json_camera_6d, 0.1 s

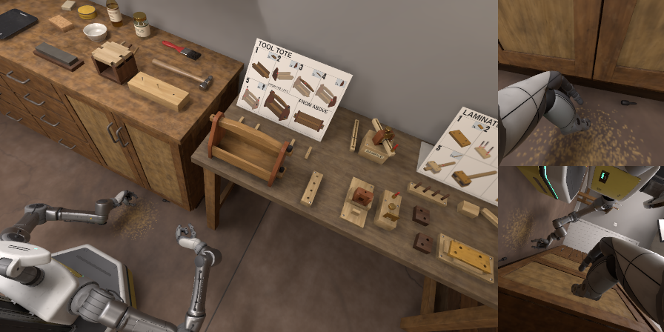R -324 306 1418, -23 -66 72, -96 5 -26, 18, tips 15 27 134, 16 74 135, 7 47 80, -11 43 71. L -741 226 1827, 49 43 76, 9 84 -53, 20, tips 14 -25 134, 16 -76 136, 7 -47 80, -11 -43 71. Base. Camera 1815, 10 -54 -84
{"right": {"position": [-0.324, 0.306, 1.418], "rotation": [-0.134, 0.753, 0.644, -0.964, 0.053, -0.262], "gripper": 0.018, "thumb": [0.015, 0.027, 0.134], "index": [0.016, 0.074, 0.135], "middle": [0.007, 0.047, 0.080], "ring": [-0.011, 0.043, 0.071]}, "left": {"position": [-0.741, 0.226, 1.827], "rotation": [0.869, -0.324, -0.373, 0.088, 0.844, -0.529], "gripper": 0.020, "thumb": [0.014, -0.025, 0.134], "index": [0.016, -0.076, 0.136], "middle": [0.007, -0.047, 0.080], "ring": [-0.011, -0.043, 0.071]}, "base": [0.000, 0.000, 0.000]}

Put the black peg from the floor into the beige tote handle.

{"right": {"position": [-0.324, 0.306, 1.418], "rotation": [-0.134, 0.753, 0.645, -0.964, 0.053, -0.262], "gripper": 0.018, "thumb": [0.015, 0.026, 0.134], "index": [0.016, 0.074, 0.135], "middle": [0.007, 0.047, 0.080], "ring": [-0.011, 0.043, 0.071]}, "left": {"position": [-0.708, 0.236, 1.857], "rotation": [0.812, -0.410, -0.416, 0.165, 0.844, -0.510], "gripper": 0.019, "thumb": [0.015, -0.025, 0.134], "index": [0.016, -0.075, 0.136], "middle": [0.007, -0.047, 0.080], "ring": [-0.011, -0.043, 0.071]}, "base": [0.000, 0.000, 0.000]}
